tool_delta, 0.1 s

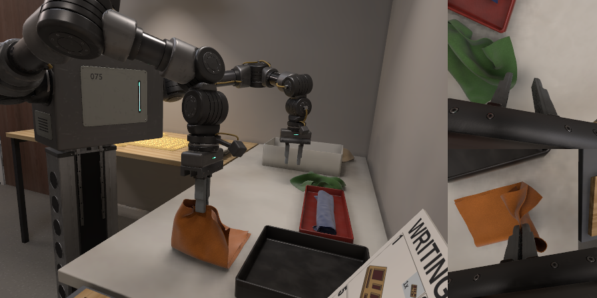R -34 258 593, 1 100 -9, -38 -8 -92, 3. L 279 280 1106, 0 100 0, -99 0 13, 34. Base. Camera 1161, 1 22 98, 100 -5 0

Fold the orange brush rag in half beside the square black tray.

R499473502496501500497 L500500500 B500500500
